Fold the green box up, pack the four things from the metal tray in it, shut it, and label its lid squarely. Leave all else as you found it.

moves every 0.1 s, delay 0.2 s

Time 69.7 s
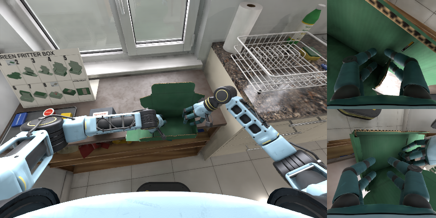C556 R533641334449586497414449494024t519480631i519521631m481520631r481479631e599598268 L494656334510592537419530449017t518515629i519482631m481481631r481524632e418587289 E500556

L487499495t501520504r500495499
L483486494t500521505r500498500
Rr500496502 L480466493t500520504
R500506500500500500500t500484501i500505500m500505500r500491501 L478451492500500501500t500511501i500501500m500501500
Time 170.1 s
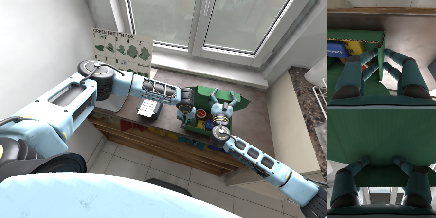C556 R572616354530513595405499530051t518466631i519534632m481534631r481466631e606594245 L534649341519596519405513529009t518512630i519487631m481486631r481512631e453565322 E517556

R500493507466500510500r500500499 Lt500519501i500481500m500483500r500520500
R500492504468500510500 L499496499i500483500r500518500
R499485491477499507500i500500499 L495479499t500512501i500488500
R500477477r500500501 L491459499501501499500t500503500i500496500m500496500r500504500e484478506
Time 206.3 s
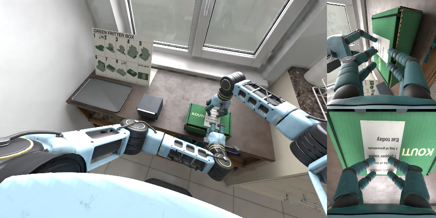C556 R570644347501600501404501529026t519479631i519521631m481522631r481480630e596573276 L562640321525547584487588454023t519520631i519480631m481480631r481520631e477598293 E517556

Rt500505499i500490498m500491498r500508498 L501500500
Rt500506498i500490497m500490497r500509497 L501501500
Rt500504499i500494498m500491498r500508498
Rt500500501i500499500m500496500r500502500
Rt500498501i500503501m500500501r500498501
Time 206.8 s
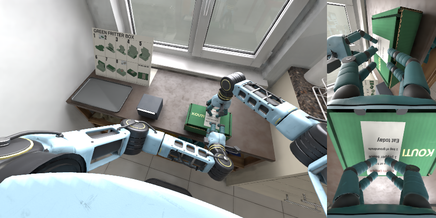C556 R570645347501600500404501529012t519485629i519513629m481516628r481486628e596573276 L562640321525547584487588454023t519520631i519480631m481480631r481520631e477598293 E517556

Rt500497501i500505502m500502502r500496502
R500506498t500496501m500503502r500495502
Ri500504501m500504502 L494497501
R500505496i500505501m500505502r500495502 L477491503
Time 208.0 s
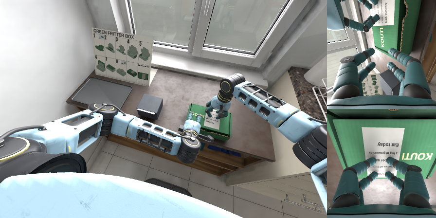C556 R569645344502600500404502529021t518481630i519518630m481516629r481483629e598573274 L531634331525560576471580447030t519523631i519477631m481477631r481523631e446592308 E517556

R498506491 L449495524491505512500e451473507
R497505487 L466496517494503508500
R497505483 L483497508
R496505480
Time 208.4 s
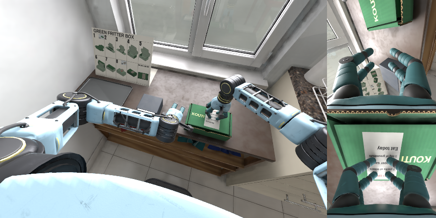C556 R569645343502600500404502529022t518481630i519519630m481516629r481483629e599573273 L515633338521570568458570442034t519525631i519475631m481475631r481525631e432585311 E517556

R496504480 L500499500500500501500
R496504480
R495504480
R495503480r500498501
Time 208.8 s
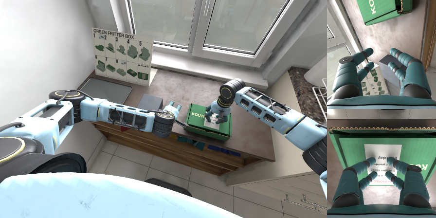C556 R567645336501600500404501529022t518480631i519519631m481517630r481482630e603574269 L513632339520571567456568441034t519525631i519475631m481475631r481525631e428583311 E517556

R496503482
R497503487t500499500i500502500m500504501r500497501
R499503493
Rm500505502r500497502
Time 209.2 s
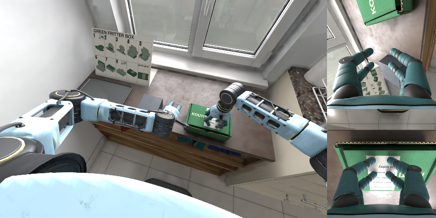C556 R565645332501600500404501529023t518480631i519519631m481517630r481482630e606574267 L513632339520571567456568441034t519525631i519475631m481475631r481525631e428583311 E517556

Rm500505502r500496502
hold
Rm500506502r500495502
hold
Rm500507502r500494502
R501494497
R504481496500500500500t500497500i500502500m500510502r500490502
R521473489505500499500m500508501
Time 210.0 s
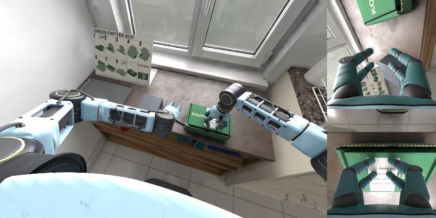C556 R565645331501600500404501529026t518479631i519521631m481519630r481481630e606574267 L513632339520571567456568441034t519525631i519475631m481475631r481525631e428583311 E517556

R542472478510500497500t500497500i500503500m500502499r500498499
R561477469515500496500t500496500i500504500m500501499r500499499
R571481465517500495500m500499499e545476430
R574483465518500494500t500495500i500505500m500503499r500497499
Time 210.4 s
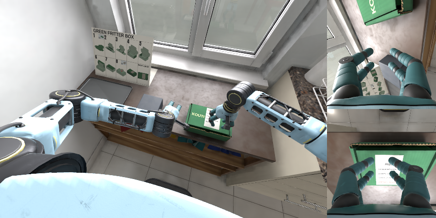C556 R574637326503600507404501529031t518476631i519523631m481527632r481473632e617570255 L513632339520571567456568441034t519525631i519475631m481475631r481525631e428583310 E517556

R573484465517500494500m500503500
R555487472513500496500m500502500r500498500
R531492483
hold
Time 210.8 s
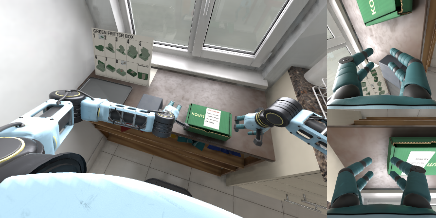C556 R599631316509596528404501529040t518471631i519528631m481529631r481471631e628560229 L513632339520571567456568441034t519525631i519475631m481475631r481525631e427583311 E517556

R501499499500500499500
hold
hold
R499499499
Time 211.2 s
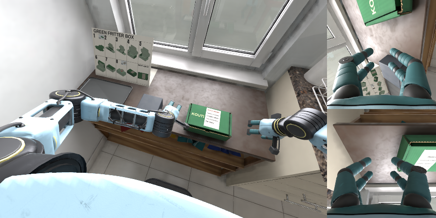C556 R604630313510594532404501529042t518471631i519529631m481529631r481471631e629559226 L513632339520571567456568441034t519525631i519475631m481475631r481525631e427583311 E517556

hold
hold
hold
hold
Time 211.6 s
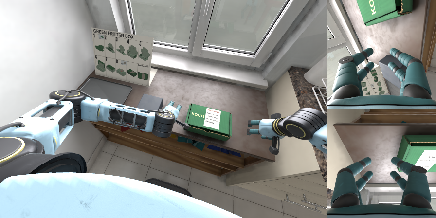C556 R604630313511594532404501529042t518471631i519529631m481529631r481471631e629559226 L513632339520571567456568441034t519525631i519475631m481475631r481525631e427583311 E517556

hold
hold
hold
hold
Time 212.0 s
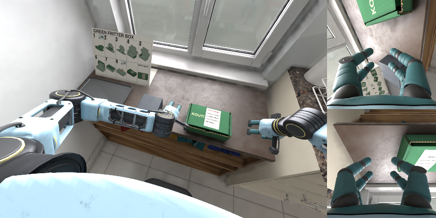C556 R604630313511594532404501529042t518471631i519529631m481529631r481471631e629559226 L513632339520571567456568441034t519525631i519475631m481475631r481525631e427583311 E517556

hold
hold
hold
hold
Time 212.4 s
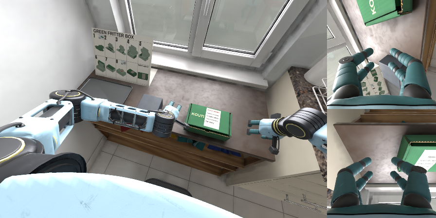C556 R604630313511594532404501529042t518471631i519529631m481529631r481471631e629559226 L513632339520571567456568441034t519525631i519475631m481475631r481525631e427583311 E517556

done
